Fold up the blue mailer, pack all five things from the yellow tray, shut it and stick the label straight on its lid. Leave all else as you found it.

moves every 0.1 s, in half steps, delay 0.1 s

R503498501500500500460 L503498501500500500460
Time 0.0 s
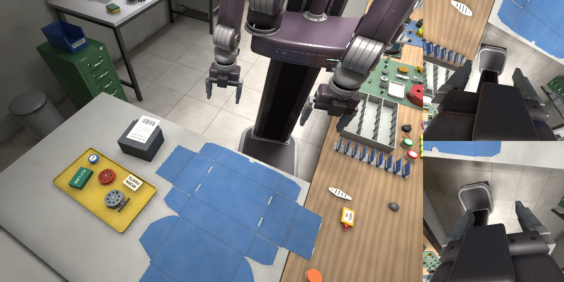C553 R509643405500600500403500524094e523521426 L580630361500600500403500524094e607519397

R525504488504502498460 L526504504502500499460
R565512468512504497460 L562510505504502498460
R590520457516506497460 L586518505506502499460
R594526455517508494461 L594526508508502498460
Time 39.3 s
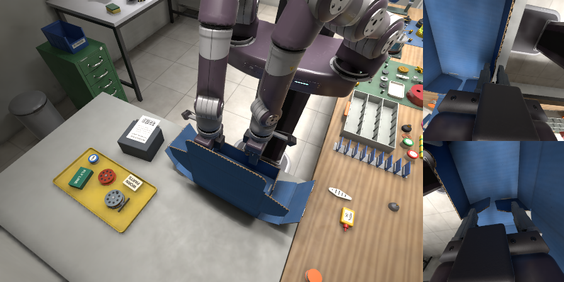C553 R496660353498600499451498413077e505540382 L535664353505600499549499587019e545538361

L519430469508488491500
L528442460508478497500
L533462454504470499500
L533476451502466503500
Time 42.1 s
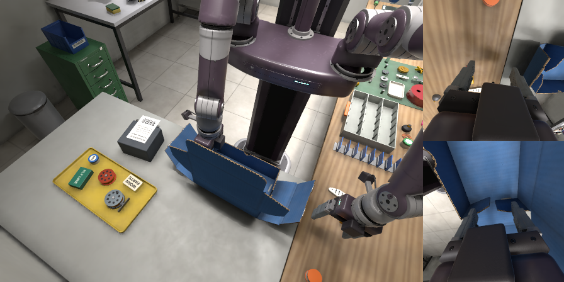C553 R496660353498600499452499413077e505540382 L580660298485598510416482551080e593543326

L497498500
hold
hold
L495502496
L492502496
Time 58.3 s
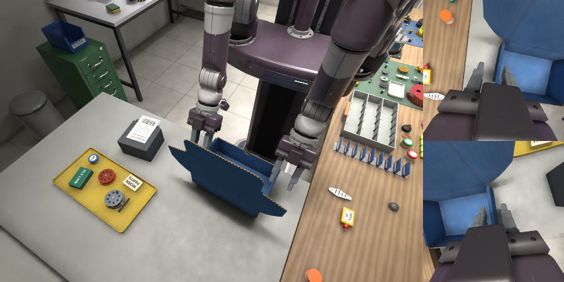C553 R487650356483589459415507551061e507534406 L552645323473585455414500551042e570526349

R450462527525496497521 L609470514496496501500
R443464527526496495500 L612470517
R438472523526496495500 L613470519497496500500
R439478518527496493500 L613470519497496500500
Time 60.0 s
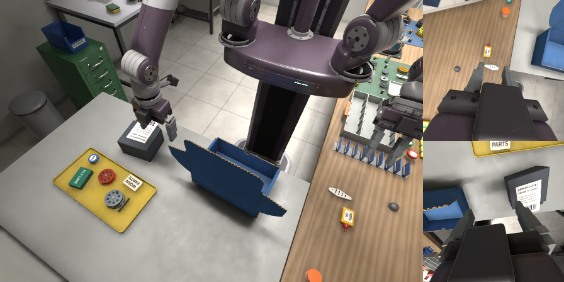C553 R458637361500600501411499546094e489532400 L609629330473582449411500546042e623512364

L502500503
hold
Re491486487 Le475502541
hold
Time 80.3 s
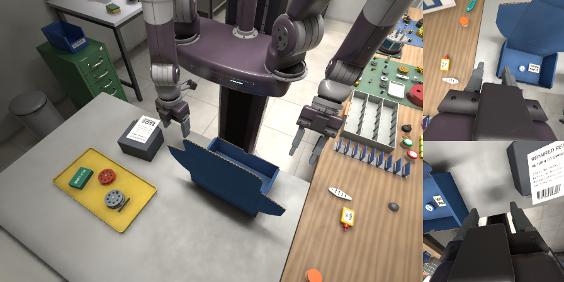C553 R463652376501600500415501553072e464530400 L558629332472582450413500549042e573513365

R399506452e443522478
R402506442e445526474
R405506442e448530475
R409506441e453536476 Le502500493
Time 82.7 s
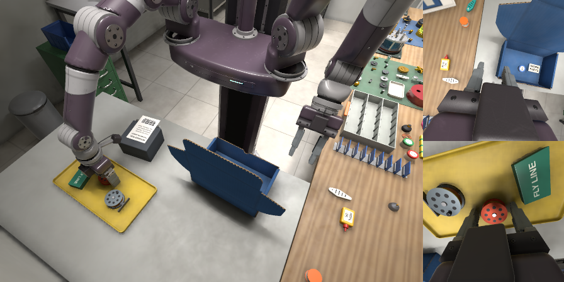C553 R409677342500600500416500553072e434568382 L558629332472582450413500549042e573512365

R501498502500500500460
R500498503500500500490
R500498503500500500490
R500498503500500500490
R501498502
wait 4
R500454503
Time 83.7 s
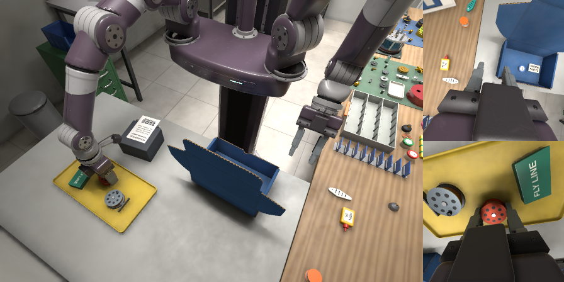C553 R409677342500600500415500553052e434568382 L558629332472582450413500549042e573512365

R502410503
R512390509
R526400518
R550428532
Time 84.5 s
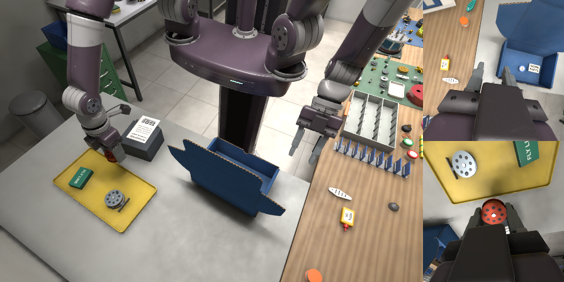C553 R426653353499600500416499554052e447539392 L558629332472582450413500549042e573513365

R593496555
R592498557
R594498556
R597498541
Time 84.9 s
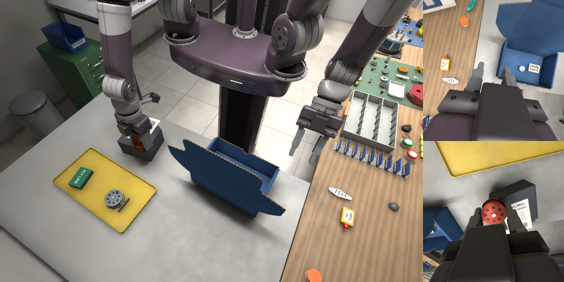C553 R446652365499600500416499554052e458533396 L558629332472582450413500549042e573513365

R601498523
R599496491
R593496461
R590496443
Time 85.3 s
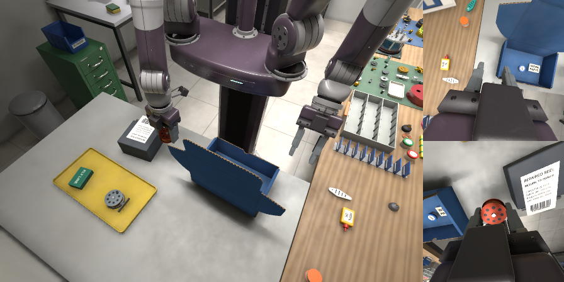C553 R466652366499600500416499554052e471532395 L558629332472582450413500549042e573512365

R588494437
R586492438
R586492441
R586494441
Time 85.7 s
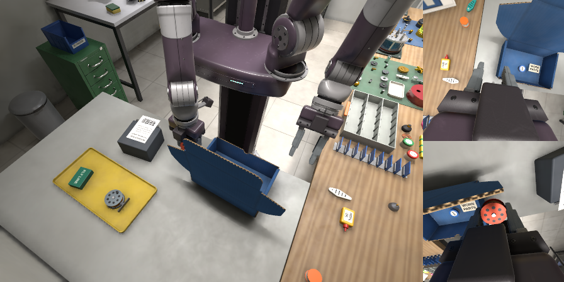C553 R485651353499600501416499554052e482536390 L558629332472582450413500549042e573512365

R586496438
R588496437
R586502441
R571530448
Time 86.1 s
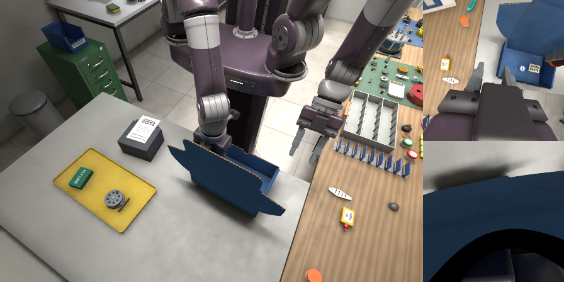C553 R503650340499600501416499554052e492543384 L558629332472582450413500549042e573512365

R551562458
R529586475
R511592491
R502574499
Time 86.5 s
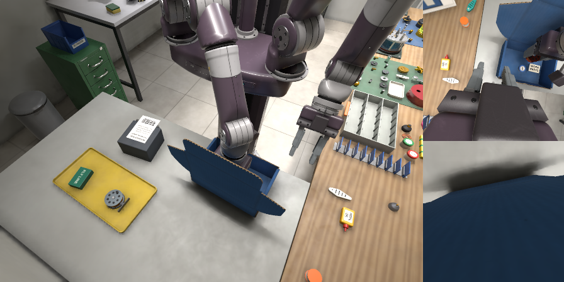C553 R513665333499600502416498554052e497560377 L558629332472582450413500549042e573512365

R501552502
R501534502
R500522503499500498514
R500510503499500498510
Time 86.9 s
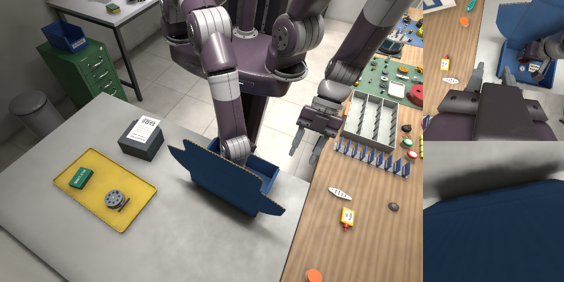C553 R513676332500600501416500553052e497567376 L558629332472582450413500549042e573512365

hold
hold
hold
hold
R503458508
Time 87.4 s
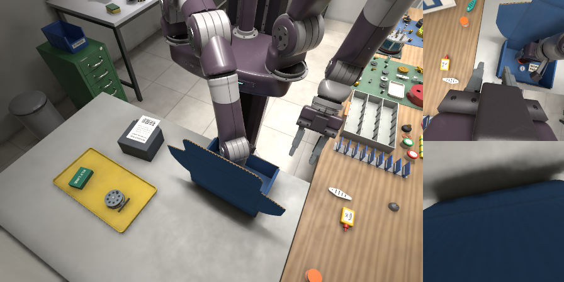C553 R513677333500600500416500554062e497567376 L558629332472582450413500549042e573512365

R507420512
R508402514
R503406518
R484416528
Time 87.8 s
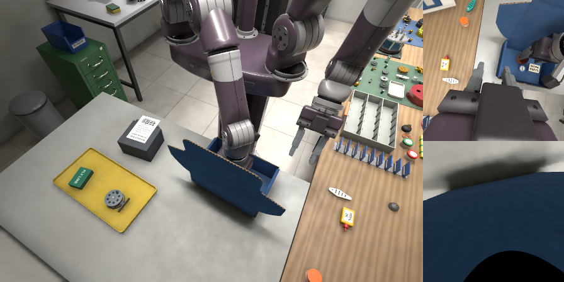C553 R514659335501600499415501553062e497551381 L558629332472582450413500549042e573512365

R461434541501498502514
R441462551501496502500
R429486555503490500500
R423496557503478500500
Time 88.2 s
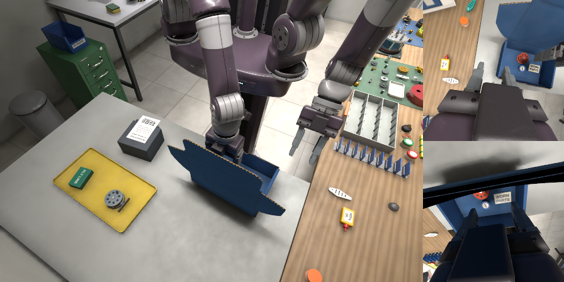C553 R503650344501600499413501550076e490539387 L558629332472582450413500549042e573512365

R420500557501468502500
R420502560501462502500
R418502561501462502500e455482527
R417502559501462502500e455484527
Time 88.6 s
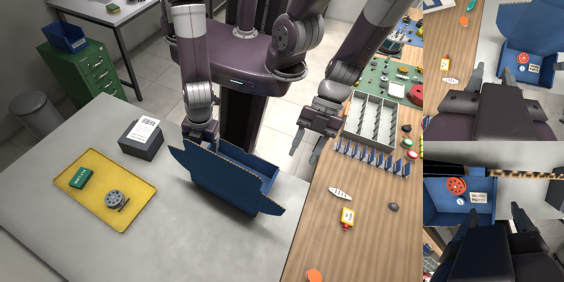C553 R486650356501600500404501526076e480534393 L558629332472582450413500549042e573513365

R417502559501462502500e454486523
R418500558501460502500e454486523
R418500554501460502500e453488524
R413502537501462502500
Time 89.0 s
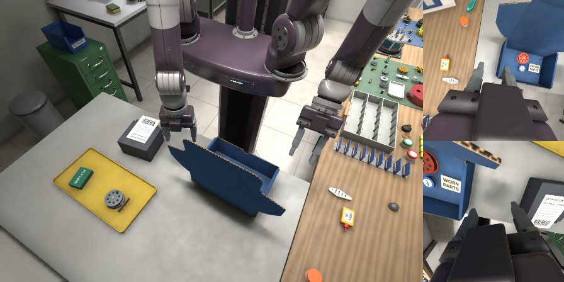C553 R469650368501600500400501498076e470530398 L558629332472582450413500549042e573513365

R411506516501462502500
R420508478501460502500
R431508447500460503500
R438506429500462503500
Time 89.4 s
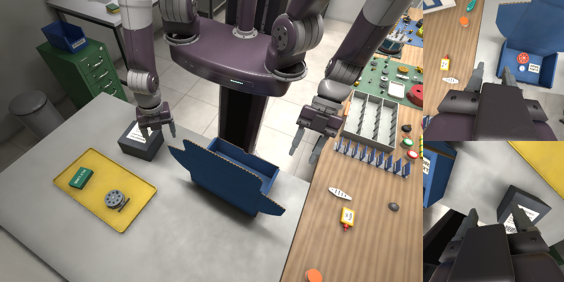C553 R453652364501600500405501469076e460533396 L558629332472582450413500549042e573513365

R440504425500462503500
R441504424500462503500
R441504424498460501500
R441504424498460501500
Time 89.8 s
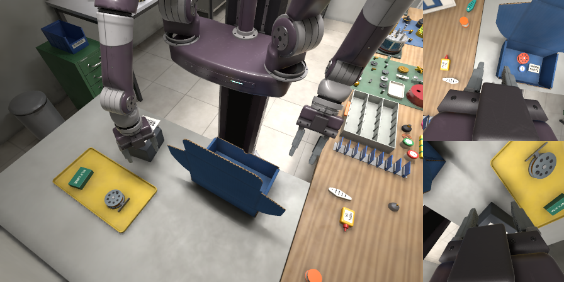C553 R440653347501600501417501444076e453541388 L558629332472582450413500549042e573513365

R442504421498462501500
R443510423498462501500
R442518426498460501500
R445526429497460502500
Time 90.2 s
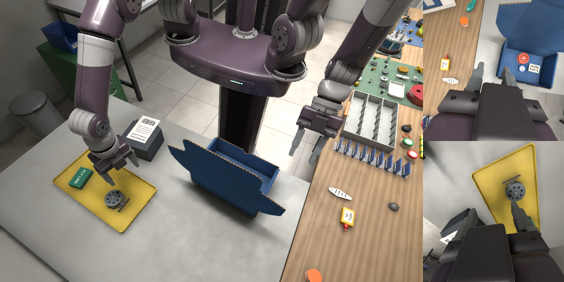C553 R428656331501600502437502422076e447553379 L558629332472582450413500549042e573512365

R448528436497464502500
R468518462498478501500
R487506487
hold
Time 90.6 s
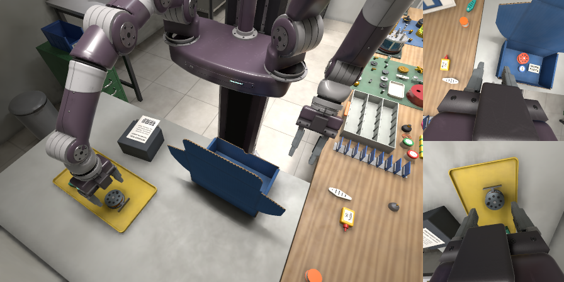C553 R421660322500600502451502413076e444565375 L558629331472582450413500549042e573512365

hold
R491536502
R482570503
R486572505497500500500
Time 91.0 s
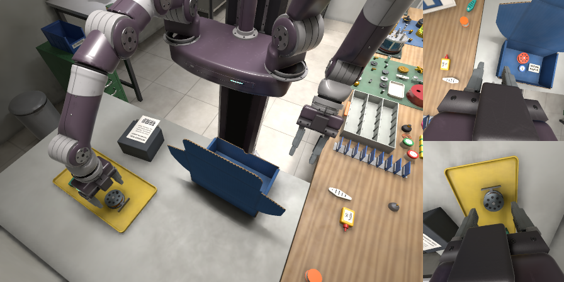C553 R420667322500600501451501413076e442571374 L558629332472582450413500549042e573513365

R495552504
R501532504
R504520505
R502510503
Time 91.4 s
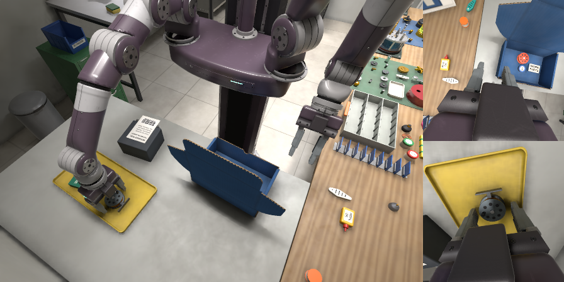C553 R419676322500600500451500413076e442578374 L558629332472582450413500549042e573512365

hold
hold
R498498501500500500460
R500498503500500500460
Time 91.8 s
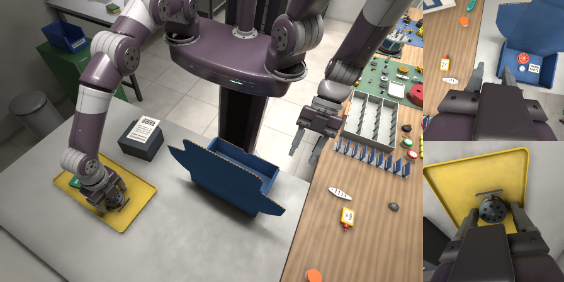C553 R419676322500600500451500413064e442578374 L558629332472582450413500549042e573513365

R500498503500500500460
R501498502500500500490
R500498500500500500490
R498498501500500500490
R500498503
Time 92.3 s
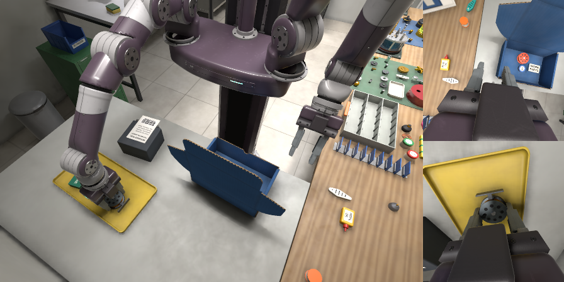C553 R419676322500600500451500413055e442578374 L558629332472582450413500549042e573512365

hold
hold
hold
hold
R500454503
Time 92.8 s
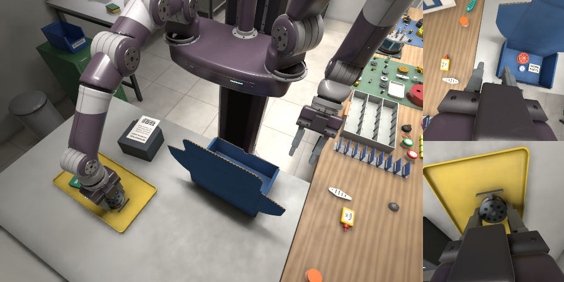C553 R419676322500600500451500413055e442578374 L558629332472582450413500549042e573512365

R502412506498502501500
R509394515500516500500
R518406529502532499500
R536434553502538499500
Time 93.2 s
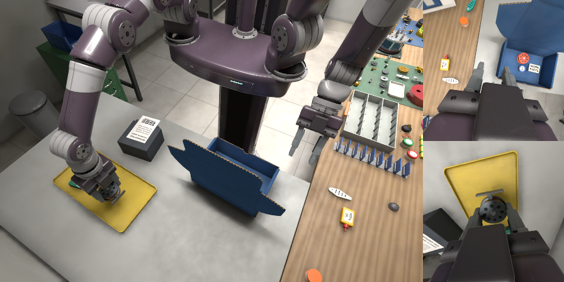C553 R421658325499600499441499419054e444559377 L558629332472582450413500549042e573513365

R554464577502540499500
R566482588502540499500
R569490589503540498500
R569494586503540498500
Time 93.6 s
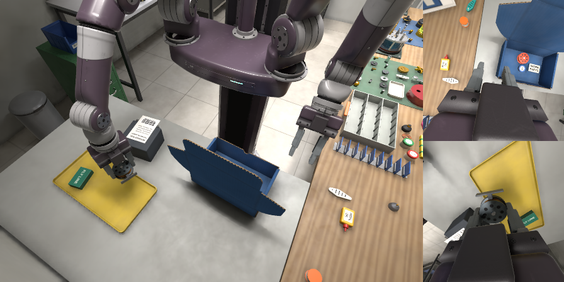C553 R432653339499600499423499437054e449546384 L558629332472582450413500549042e573513365

R566494585502540499500
R567494587502540499500
R567494587502540499500
R567496587502540499500
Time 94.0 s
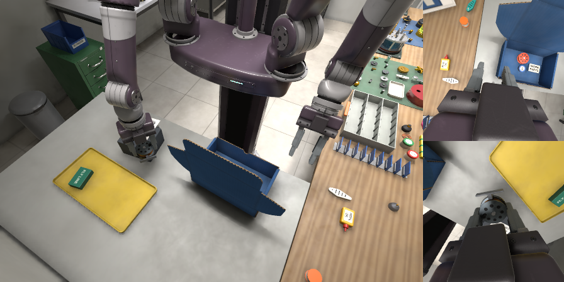C553 R446652357499600499407499462054e456536392 L558629332472582450413500549042e573513365

R568498584503538498500
R580496564500538497500
R593496535500540497500e556490517
R596498497502540499500e557502499
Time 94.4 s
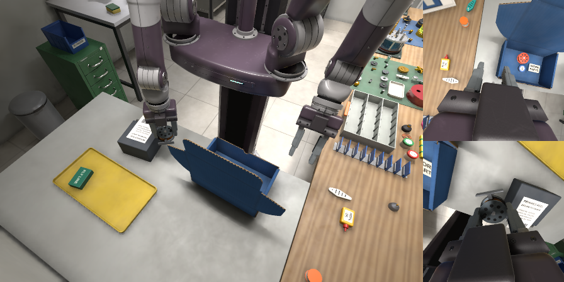C553 R465651372499600499400499494054e468530400 L558629332472582450413500549042e573513365

R594498465502540499500e557512482
R594498448500540497500e553516477
R592498446499540496500e550520479 Le504500492
R591496445498540497500
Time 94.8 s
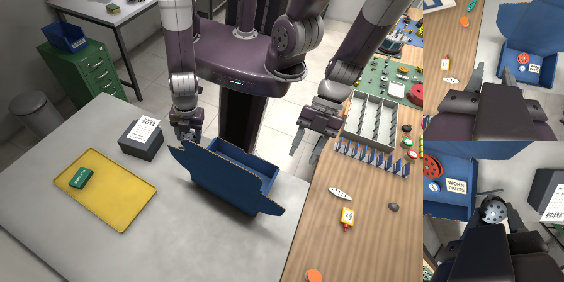C553 R485651362499600501403499523054e480533396 L558629332472582450413500549042e572512365

R593496443498540497500
R593498443499540498500
R591496445499536498500
R592494446499522498500
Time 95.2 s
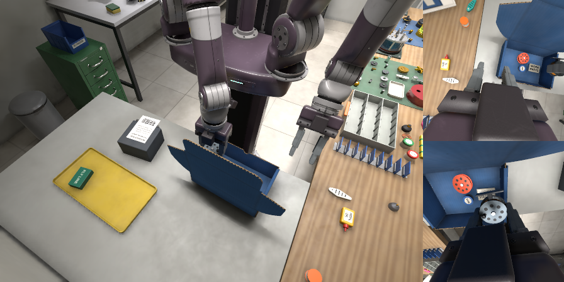C553 R504651350499600501413499550054e491539390 L558629332472582450413500548042e573512365

R592494446
R590496446
R585504447
R571532455
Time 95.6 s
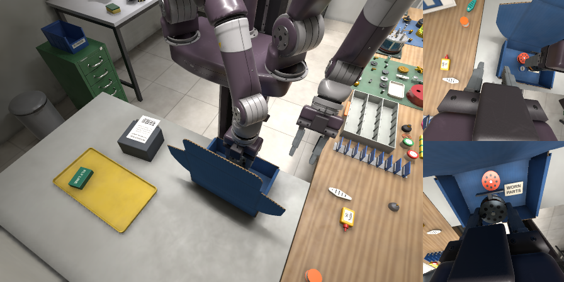C553 R523651338499600501415498553054e501548385 L558629332472582450413500548042e573512365

R554562466
R530584480498502497500
R510592490
R500576497
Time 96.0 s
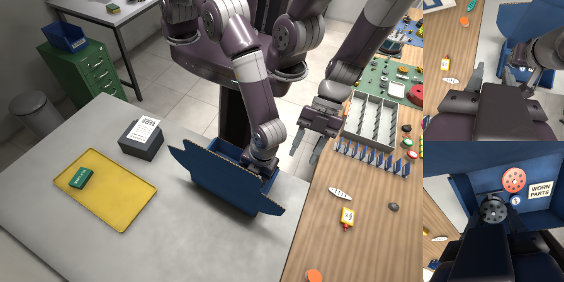C553 R531667333500600501415499553054e507565379 L559629332472582450413500549042e573512365

R500552500
R500534503
R501524504500500500514
R501512504500500500512
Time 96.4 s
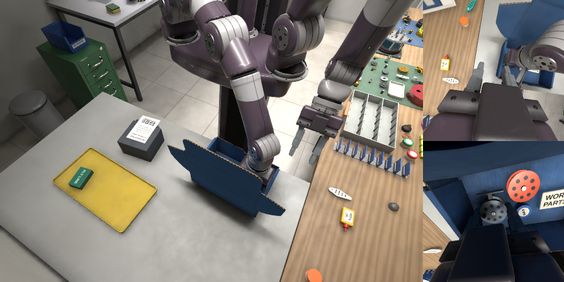C553 R531676333500600501415500553057e507571379 L558629332472582450413500549042e573512365

hold
hold
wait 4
R497498502
hold
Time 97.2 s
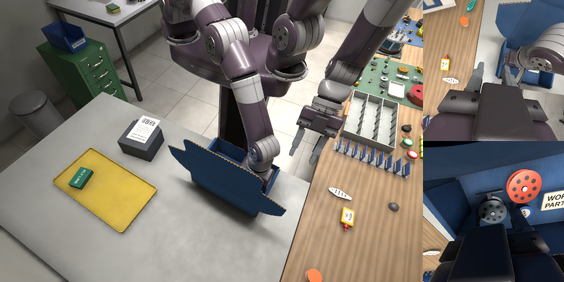C553 R531677333500600501415500553066e507573378 L558629332472582450413500549042e573512365

hold
hold
R501454504
R499408506
R498386507
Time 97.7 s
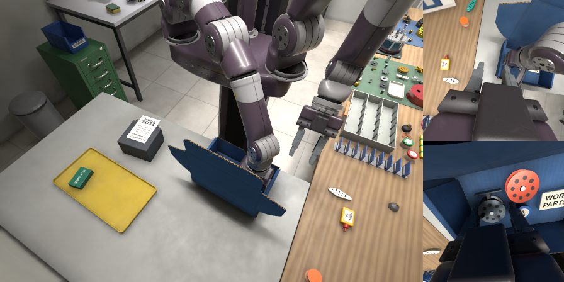C553 R531671333500600500415500553066e507565380 L558629331472582450413500549042e573512365

R490392513
R462418529
R431450545500500500497
R412478553501500502507
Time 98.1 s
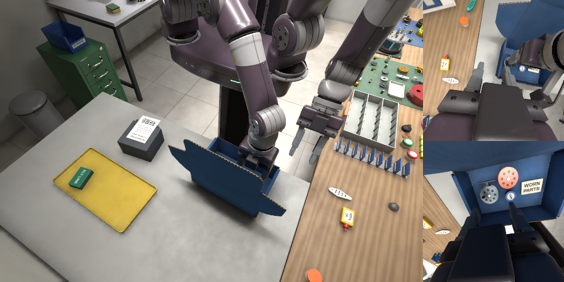C553 R526651338501600500415501553066e501546385 L559629332472582450413500549042e573512365

R406494555
R406500558501496502500
R404502559501494502500
R404502562501494502500
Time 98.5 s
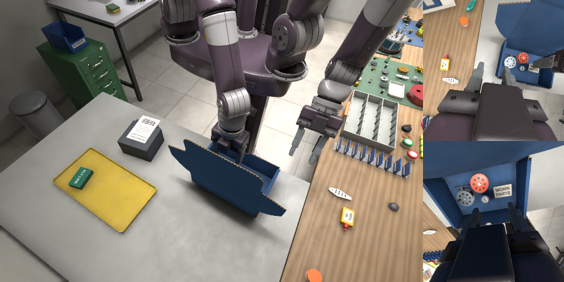C553 R506650349501600500414501552063e490538391 L558629332472582450413500549042e573512365

R404500562501496502500
R403500560500494503500
R403502560500494503500
R404502559500494503500
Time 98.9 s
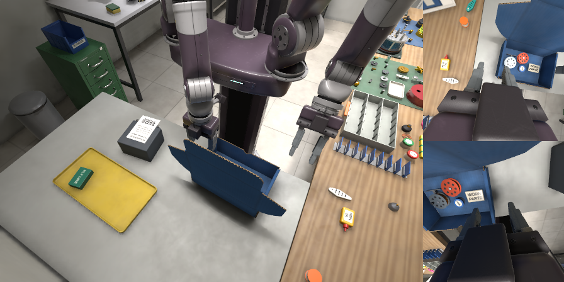C553 R486651361500600499412501548063e479532396 L558629332472582450413500549042e573513365

R404502559500494503500
R402502553501494502500e443492524
R399502540501494502500e439496522
R397502511500494503500e439504507
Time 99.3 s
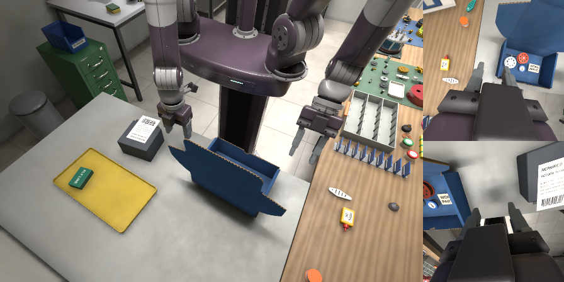C553 R466652372501600499410501544063e466530401 L558629332472582450413500549042e573513365

R395504482500496503500e439512494
R395506465500496503500
R397506458500494503500
R399504454500494503500
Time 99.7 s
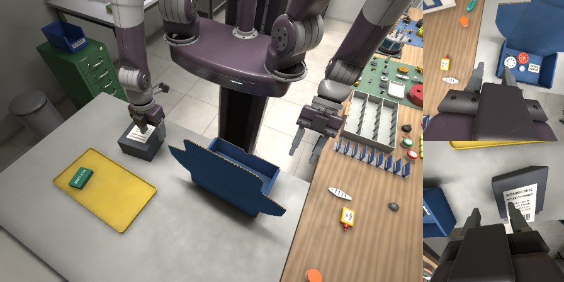C553 R444653368501600498409501541063e453534398 L558629332472582450413500549042e573513365

R399506454498494504500
R399504457498494504500
R399502457498494504500
R400504456498494501500
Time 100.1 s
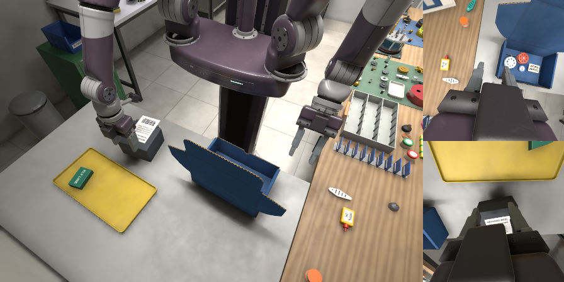C553 R425654360500600498407501537063e445539395 L558629332472582450413500549042e573513365

R400506456498494501500
R400512456498494504500
R401518458498494504500
R403524456497494502500
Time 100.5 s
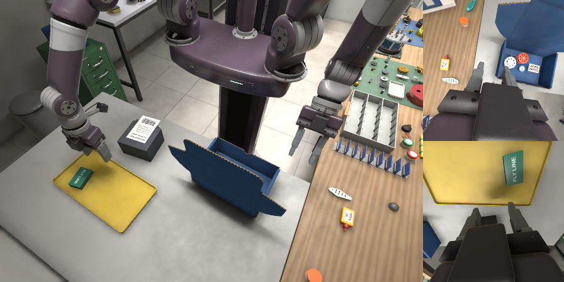C553 R404656350500600498406501533063e434549391 L558629332472582450413500549042e573513365

R410526459497494502500
R442518474
hold
hold
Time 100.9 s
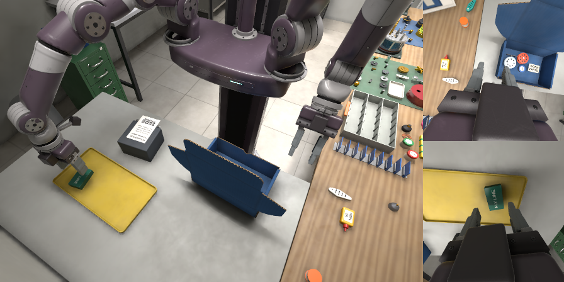C553 R387661342500600497404501529063e424565387 L558629332472582450413500549042e573513365

hold
hold
hold
R499500498
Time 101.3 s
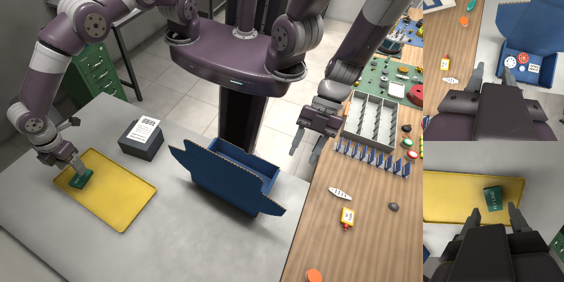C553 R387661342499600497404500529063e425565388 L558629332472582450413500549042e573513365

hold
hold
hold
R501534502
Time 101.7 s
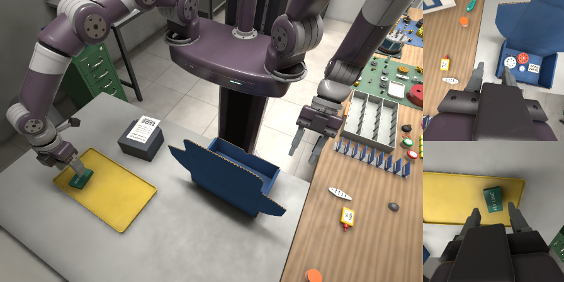C553 R387661341499600497404500529063e425565387 L558629332472582450413500549042e573513365

R501566502
R498566501
R498546501
R500532503
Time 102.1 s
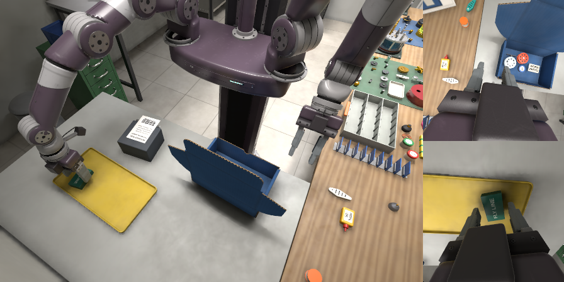C553 R386672341499600497404500529063e424573386 L558629332472582450413500549042e573513365

R500522503
R500512503
hold
hold
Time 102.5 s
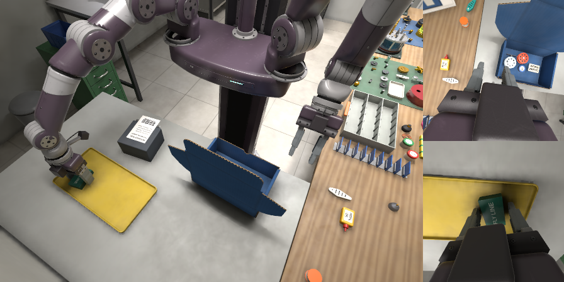C553 R386677341499600497404500529063e423578386 L558629332472582450413500549042e573513365

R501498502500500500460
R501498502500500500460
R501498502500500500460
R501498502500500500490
